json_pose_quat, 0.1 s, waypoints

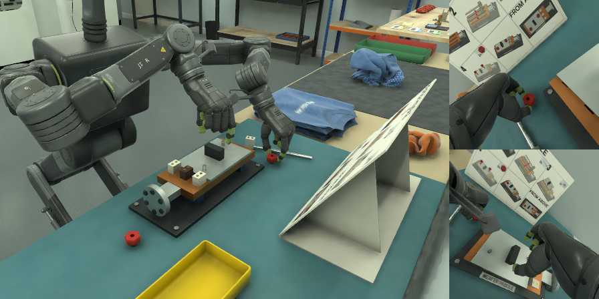R 496 15 983, 0 0 -100, 100 5 0, 41, tips 15 8 124, 15 86 126, 6 44 74, -10 40 66, -22 39 59. L 560 191 870, 0 0 -100, -100 1 0, 9, tips 15 -30 124, 16 -63 125, 6 -45 62, -10 -43 56, -22 -42 51. Base. Camera 991 -547 1375, -55 67 -50, 76 65 2
{"right": {"position": [0.496, 0.015, 0.983], "rotation": [0.001, -0.689, -0.725, 0.002], "gripper": 0.041, "thumb": [0.015, 0.008, 0.124], "index": [0.015, 0.086, 0.126], "middle": [0.006, 0.044, 0.074], "ring": [-0.010, 0.040, 0.066], "little": [-0.022, 0.039, 0.059]}, "left": {"position": [0.560, 0.191, 0.870], "rotation": [0.001, -0.702, 0.712, -0.002], "gripper": 0.009, "thumb": [0.015, -0.030, 0.124], "index": [0.016, -0.063, 0.125], "middle": [0.006, -0.045, 0.062], "ring": [-0.010, -0.043, 0.056], "little": [-0.022, -0.042, 0.051]}, "base": [0.000, 0.000, 0.000]}

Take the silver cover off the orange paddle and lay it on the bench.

{"right": {"position": [0.495, 0.015, 0.966], "gripper": 0.042, "index": [0.015, 0.085, 0.126], "middle": [0.006, 0.043, 0.074], "ring": [-0.010, 0.040, 0.064], "little": [-0.021, 0.039, 0.059]}, "left": {"position": [0.559, 0.191, 0.869], "rotation": [-0.001, -0.703, 0.711, 0.000], "gripper": 0.000, "thumb": [0.016, -0.047, 0.119], "index": [0.018, -0.047, 0.120], "ring": [-0.011, -0.042, 0.056]}}
